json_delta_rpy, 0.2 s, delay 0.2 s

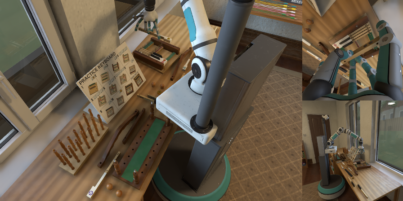R 645 -208 250, -1 1 -100, 23 -97 -1, 6, tips 0 -11 146, 89 -29 145, 6 9 146, -6 9 146, -89 -29 146. Base. Camera -220 653 1017, 44 -45 -77, -71 -70 0

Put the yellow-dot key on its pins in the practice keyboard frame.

{"arm": {"position": {"x": 3.7, "y": -6.1, "z": -48.4}, "rotation": {"roll": 0.0, "pitch": 0.1, "yaw": -1.8}, "grip": 0.07}}
